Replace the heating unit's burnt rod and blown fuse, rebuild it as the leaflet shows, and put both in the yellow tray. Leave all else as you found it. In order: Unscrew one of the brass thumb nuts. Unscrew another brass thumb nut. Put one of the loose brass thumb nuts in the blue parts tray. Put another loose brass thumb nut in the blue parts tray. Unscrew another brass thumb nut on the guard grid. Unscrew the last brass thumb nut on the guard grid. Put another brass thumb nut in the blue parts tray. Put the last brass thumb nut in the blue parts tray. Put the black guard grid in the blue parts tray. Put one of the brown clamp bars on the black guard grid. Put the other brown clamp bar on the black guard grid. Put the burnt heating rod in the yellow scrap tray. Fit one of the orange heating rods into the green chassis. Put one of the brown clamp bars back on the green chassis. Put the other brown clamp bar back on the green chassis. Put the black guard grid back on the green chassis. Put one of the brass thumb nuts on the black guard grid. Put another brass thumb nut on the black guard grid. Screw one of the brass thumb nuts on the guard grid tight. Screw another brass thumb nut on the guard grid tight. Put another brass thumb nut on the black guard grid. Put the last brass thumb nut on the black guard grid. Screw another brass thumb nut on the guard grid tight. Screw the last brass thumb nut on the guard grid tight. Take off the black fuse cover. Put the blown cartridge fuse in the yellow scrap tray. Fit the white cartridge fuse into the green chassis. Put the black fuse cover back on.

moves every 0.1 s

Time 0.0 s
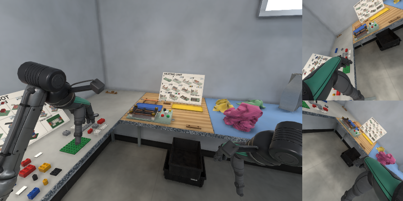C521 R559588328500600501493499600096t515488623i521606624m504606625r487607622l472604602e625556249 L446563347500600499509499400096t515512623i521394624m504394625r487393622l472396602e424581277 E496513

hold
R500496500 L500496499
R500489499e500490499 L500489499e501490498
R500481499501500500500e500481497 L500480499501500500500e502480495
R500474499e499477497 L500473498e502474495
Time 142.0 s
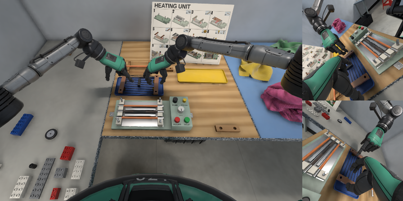C555 R507618360501600502401501511037t515521625i524573625m506573625r490540566l479539560e582545300 L464619363500600503400500507071t515511623i515395624m506456575r490460566l479461560e412561290 E500552

R496499493499511500500i500495500m500491501 L497500493496488496500t500483501i500511501
R493499489499517501500t500506500i500495500m500495500 L496500488494481494500i500511501
R491499486500522501500t500505500i500495500m500495500 L494500485492476493500t500490500i500512500
R491498485500524501500t501514496i499493498m500493497r500500499l500500499e506473501 L494500484491474492500t500490500i500512500e472503475
R491498484499524502500t500502500i500497500m500498500r500501500l499500500e502473502 L495501484491475492500t500486500i500512500
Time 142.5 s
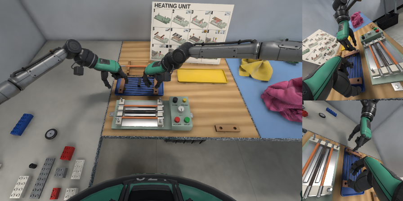C555 R503617353501600501411500546013t515534623i523563625m506562624r490540566l479539559e586537299 L462619356513599492406510466039t515490625i515415625m506456575r490460566l479461560e401564280 E500552

R491499483498524502500r500500501l500500501e502486500 L495502484492475492500t500488500i500512500
R491500483498525502500r500500501l500500501e504501498 L495502483492474492500t500490500i500512500
R491499485499527502500 L495502483491474491500t500492500i500512500
R491499485500527502500 L494501483491473491500t500492500i500512500
R490499485500526502500 L494501483491473492500t501497500i500502500
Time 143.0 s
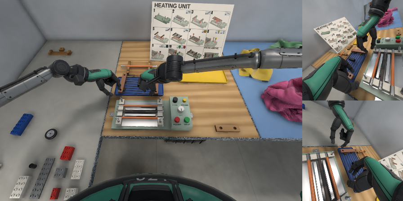C555 R498617345497600499439499579019t515530625i524564626m506564625r490540567l479539560e587537299 L460620348531594488432513428017t515476625i515431626m506456575r490460566l479461560e388563265 E500552

R490499485499526501500 L495501483490473492500t501488497i501513497m500500498r500500499l500499499
R490498485499526501500e487511504 L495501483490474491500t500499500i500502500m500500499r499500500l500499500
R490498485500526502500e484509505 L495501483491474491500t500498500i500502500
R490500485500524502500 L496502483491475492500t502482494i503517494m500500499r500500499l500500499
R491503483499522501500 L497504482492476493500t500501500i499500500m500500501r501500500l500501500
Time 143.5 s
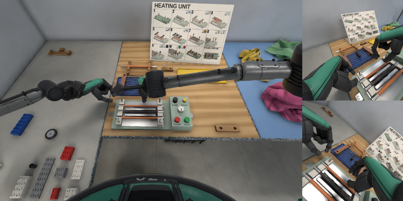C555 R492617337493600501482498598019t515530625i524564626m506564625r490540567l479539560e581544300 L458620339550586493476506403003t516467623i517440624m506456573r490460566l479460559e380556253 E500552

R492506482499518500500 L499506481493480494500t500494498i500506498m500500501
R493508483499511500500 L501507482495486495500t499509503i498490503r500500501
R495510485500505500500 L502508484497492497500
R497510488500502500500 L503508487
R498508492 L504506490
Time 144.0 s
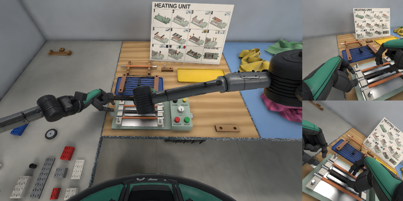C555 R489621328493600501502499600019t515530625i524564626m506564625r490540567l479539560e575551301 L458624330558582499499499400007t515469624i516438625m506456574r490460566l479461560e378555246 E500552

R499504496
L501501499
hold
hold
R500504500e498498501 L501505500
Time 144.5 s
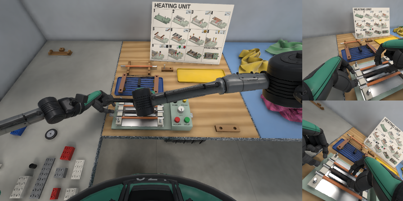C555 R489623327493600501502499600019t515530625i524564626m506564625r490540567l479539560e574551301 L459625328558582499499499400008t515470624i516437625m506456574r490460566l479461560e378556245 E500552

R499508500 L501509501
R499510500 L501511501
R500510500 L501510500
R501509500 L501508500500499501500
R501507499 L501506501
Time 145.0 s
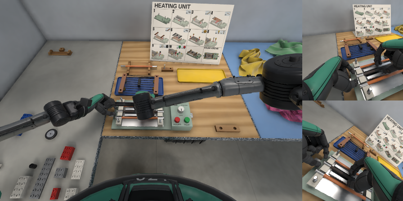C555 R489628327493600501502499600019t515530625i524564626m506564625r490540567l479539560e573553300 L460631329557582499500499400008t515470624i516437625m506456574r490460566l479461560e379560246 E500552

R500505499 L501504501500500500500
R500503500 L501503500
L500502500
hold
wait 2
Rt500507500i500494500m500496501
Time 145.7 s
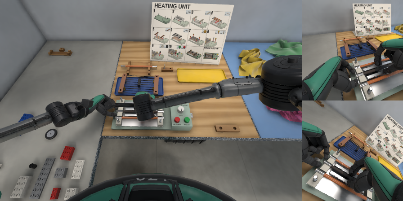C555 R488629327493600501502499600019t515530625i524564626m506563625r490540567l479539560e573554300 L460632329557582499499499400008t515470624i516437625m506456574r490460566l479461560e380561246 E500552

hold
Rt500507500i500494500m500495500
R500502498t500506500i500494500m500495500
R500503498t500506500i500494500m500495500 L501500500
R500503499t500506499i500494499m500495500
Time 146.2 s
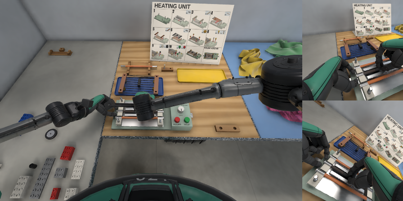C555 R488629327493600501501499600002t514539625i524555626m506556626r490540567l479539560e573554300 L460632329557582499499499400008t515470624i516437625m506456574r490460566l479461560e380561246 E500552

R499504500t501503499i500498499m500495499
Rt501506498i499497499m500499499r500500499l500500499
R498504500t502510497i499496499m500498498r500500497l500500498 L501501501
R497503500l501500497
Rr500500497 L501500500
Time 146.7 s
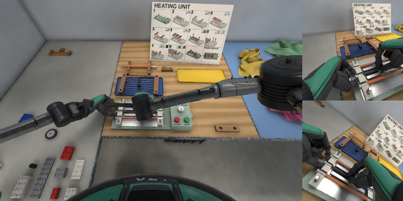C555 R487629327493600501502499600000t514540625i524552626m506554625r490540564l479539558e572554300 L460632329557582499499499400008t515470624i516437625m506456574r490460566l479461560e380561246 E500552

R498503500r500500497l501501497
hold
hold
Rt503509497r500501498l500501499
Lt500495500i500503500
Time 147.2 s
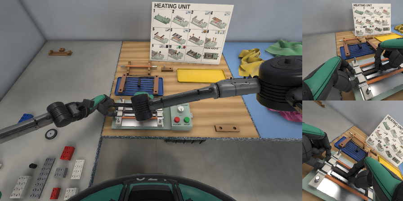C555 R487629327493600501502499600000t513541624i524552626m506554624r490540561l479540555e572554300 L461632329557582499499499400008t515470624i516437625m506456574r490460566l479461560e380561246 E500552

hold
Li500504500
L501500500t500501500i500504500
hold
Lt500497499i500501499
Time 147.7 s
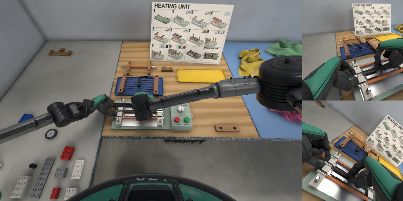C555 R487629327493600501502499600000t514541624i524552626m506554625r490541560l479541555e572554300 L461632329557582499499499400004t515468624i516441625m506456574r490460566l479461560e380562246 E500552

Lt501492498i501505498m500500498r500500498l500499499
Lm500500497r500500497l501500497
Lt501495499i501504499m500500497
Rt502504499i499498499m500499500 Lt501494499i501505499m500500497r500500497l501500497
Rt500499500i500499500m500499500 Lt501493498i501506498m500500497r500500497
Ri500501500m500501500 Lt501492498i501507498m500500497l500500498
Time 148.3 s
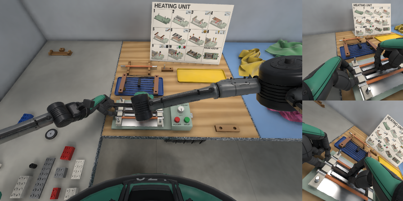C555 R487629327493600502502499600000t513540624i524553626m506554625r490541560l479541555e572554300 L461632329557582499499499400002t515466624i516442625m506456570r490460562l479461556e380562246 E500552

Rt500499500i500502500m500502500 Lt501491497i501508497m500500497r500500497l500499498
Rt500498500i500503500m500503500 Lm500500497l500499498
Rt501497500i500504500m500504500 Lt501490497i501508497m500500497r500499497l500499498
Rt502489500i501511499m500509500r500500502l500500502 Lt501494498i501505498m500500497l500499498
Rt503487500i500512499r500499504l500498503 Lt500496499i500503499
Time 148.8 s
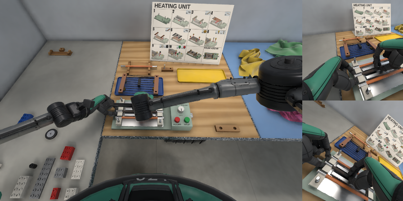C555 R487629327493600501502499600005t513538624i524557625m506559624r490541560l479541555e572554300 L461632329557582499499499400001t515465624i516442625m507456566r490459558l479460553e380562246 E500552

Rt503486500i500512499m500507501r500499505 Lm499500500r499499500l500499500
Rt502489501i499503501m500505502r500499503l500499503 Lm500500501r499499501l500500501
Rt500496501m500502502r500500502 Lt501496499
Rt499502501i500497501
Rt499503500i500499500m500501501 L500500500
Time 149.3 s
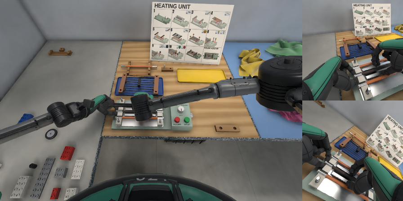C555 R487629327493600501502499600024t516526624i524567626m506563624r490540565l478539559e572554300 L461632329557582499499499400002t515466624i516441625m507456566r490458559l478459553e380562246 E500552

R502502500499500500500t500508499i500497499m500498500r500500499l501500499 L500499500
Rt501512497i499495498m500496499r500500497l501500497 L500497500
Rt501513497 L500494500
Ri499497499r500500497l501500497 L500493501
Rr500500497l501500498 L500493501
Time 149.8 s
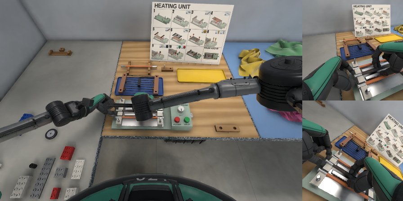C555 R487629327493600501501500600015t516530624i523562624m506559623r490540563l479539556e572554300 L461630329557582499499499400002t515466624i516441625m507456566r490458559l478459553e380561246 E500552

Rt500509497l500500498 L500492501
Rt499499500i501503501m500505502r499501504l499501504 L500493501
Rm501506502l499501504 L500495501
Rt499499501i501503502m501507503
Rt499499501i501503502m501507503r500500502l500500501
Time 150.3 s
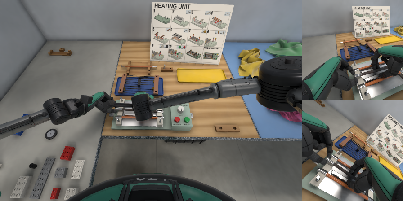C555 R487629327493600501502500600017t515530624i523562625m506560624r490541565l478540559e572554300 L461627329557582499499499400002t515466624i516441625m507456566r490458559l478459553e379559246 E500552

Rm500508503
Ri501503501
Rt500508499i500495500m500498501l501499501
Ri500494500m500497501
Rt500503499i500493499m500496500
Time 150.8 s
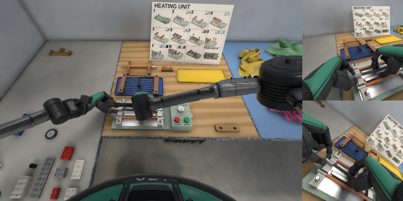C555 R487629327493600501502499600016t515529625i524560626m506561625r490540566l479539560e572554300 L461627329557582499499499400002t515466624i516441625m507456566r490458559l478459553e379559246 E500552

Ri500493500m500496501
Ri500499500m500496501
Rm500496500
R500503499m500495500
Rt501505499i499495499m500498499r500500499l500500499
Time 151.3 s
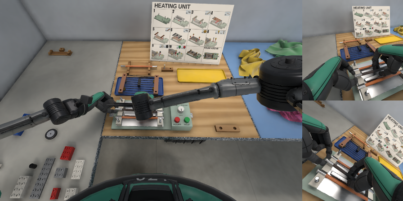C555 R487629327493600501502499600010t515532624i524557626m506556625r490540566l479539560e572554300 L461627329557582498499499400002t515466624i516441625m507456566r490458559l478459553e379559246 E500552

R500502499t501513496i498491497m500495497r500500497l500500498
Rt502520493i497488495m499492495l501500497
Rt502519493i498488495m499491495r500500497
Ri498489496r500500497l501501497 Lt499495499m500500501r500500501l501500501
Rr500500497
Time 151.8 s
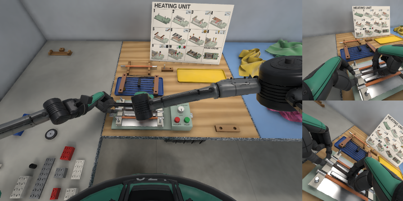C555 R487629328493600501502499600004t515536623i524554625m506554624r490540563l479539556e572554300 L461627329557582498499499400002t515466624i516441625m507456566r490458559l478459553e379559246 E500552

Rr500500497l500500498 Lt499497499i500502499
Rr500500497l500500498 Lt501500500i500499500m500500499r500500499l500500499
Lt501501500
Rr500501497l500501498 Lt501502500i500498500
Lt500502500i500497500
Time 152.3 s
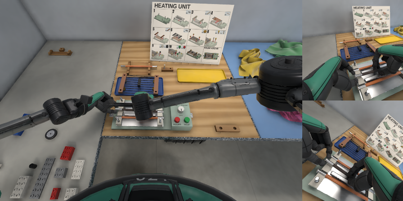C555 R487629327493600501502499600004t515536623i524554625m506554624r490540559l479540553e572554300 L461627329557582499499499400005t516468625i516440625m507456565r490458559l478459553e379559246 E500552

Lt500503500i500497500
Rr500501499l500501499 Lt500503500i500497500
Lt500503499
Li499498501m500500502r500500502l500500502
Rr499501499l500501499 Lt499502500i499498501r500502503
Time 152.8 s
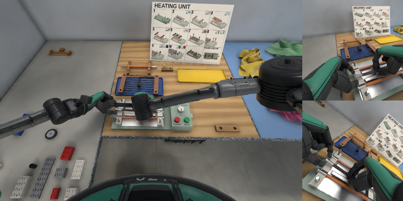C555 R487629327493600501502499600003t515536623i524554625m506555624r490542557l478541552e572554300 L461627329557582499499499400010t516471624i516437625m507456565r490458559l478459553e379559246 E500552

Li499498500m500502504r500502504
Lm500502504r500502503l500500502
L498499500i500499500m500502504r500500502
L494499500m500500502r500500502
R501500499 L491498500m499500502r500500502l500500502
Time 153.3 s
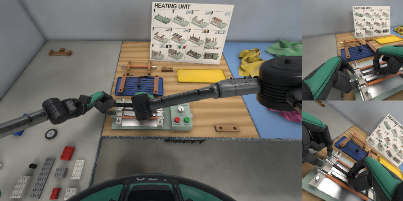C555 R487629327493600501502500600003t515536623i524554625m506555624r489542556l478542551e572554300 L460627329557582499499499400012t515473624i515434625m507458571r490460563l478459556e379558246 E500552

R501499499 L489496500r500500502
R502497500 L487491500m500499502
R502494500 L485486499r500499501
R501489500 L485484499m500499501l501502502
R500485500e501491503 L486484500m500499501l501501501
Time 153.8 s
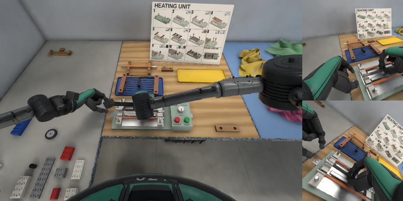C555 R488626327493600501502499600003t515536623i524553625m506554624r489542556l478542551e573553300 L452622329557582499499499400013t515473624i515433626m507457573r490460566l478460558e375549244 E500552

R500482500e501489504 L490488500
R500479500 Ll501500500
R500481500
R500486500
R500492500i497489496m500492497r500501500
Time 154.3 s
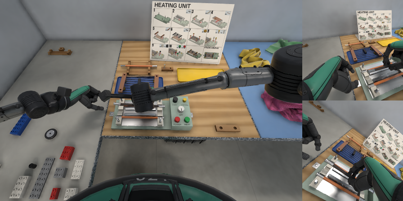C555 R488617327493600501502499600003t515536623i524553625m506554624r489542556l478542551e575548301 L450618329557582499499499400013t515473624i515433626m507457574r490460566l479461559e374546243 E500552

R500496500
hold
hold
hold
Lt500504501i500494501m499500505
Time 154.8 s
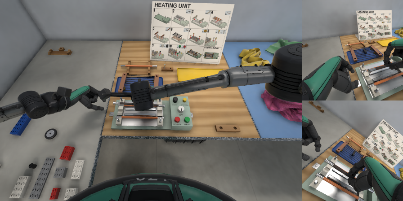C555 R488616327493600501502499600003t515536623i523553626m507555625r490543556l478542551e575548301 L450618329557582498499499400013t515473624i515433626m507457574r490460566l479461559e374546243 E500552

Lt500515502i500482502m499497520
Lt500529501i503471501m498476542
Lt500533498i506471498m499445545
Lt500524496i506479496m500446528
Li506490497m502460508
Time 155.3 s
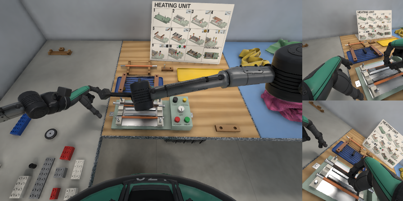C555 R488616327493600501502499600003t515536623i523553626m507555625r490543556l478542551e575548301 L450618329557582498499499400092t515509624i521400626m505405626r490460566l479461559e374546243 E500552

Lm502483500
hold
hold
hold
R510499507500500499500 L504499510501500503500t500490502i500501500m500504500
R520499514 L510498521502500506500t500484502i500507500m500509500
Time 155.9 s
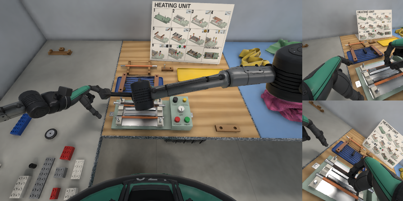C555 R488616327493600501501500600003t515536623i523553626m507555625r490543556l478542551e576548301 L450618329557582499499499400096t515511623i523399626m507394626r490460566l479461559e375547244 E500552

R529499521500501499500e522491494 L517498533503499509500t500483501i500508499m500511499e514529523
R535500525e525489493 L521499541503499512500t500488500m500511500
R539499529500501498500 L524498546504499514500t500489500i500507499m500512500
R541499530 L525498547505498515500t500487500i500511500m500512500
R542499530500501498500 L525497549505498515500t500485500i500513500m500512500
